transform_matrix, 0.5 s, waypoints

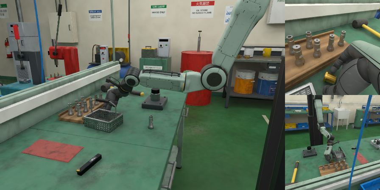R 721 1 842, 38 25 -89, 54 -84 0, 21, tips 19 28 148, 20 84 150, 8 53 90, -13 49 80. Camera 256 888 1235, 27 -91 -30, -96 -28 0
matrix: 0.750 0.539 0.383 0.721 0.479 -0.842 0.246 0.001 0.455 -0.001 -0.890 0.842; gripper: 0.021; thumb: 0.019 0.028 0.148; index: 0.020 0.084 0.150; middle: 0.008 0.053 0.090; ring: -0.013 0.049 0.080

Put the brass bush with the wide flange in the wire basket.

matrix: 0.751 0.538 0.383 0.722 0.479 -0.843 0.245 0.001 0.455 0.000 -0.891 0.841; gripper: 0.004; thumb: 0.019 0.038 0.149; index: 0.021 0.074 0.150; middle: 0.007 0.053 0.089; ring: -0.013 0.049 0.079
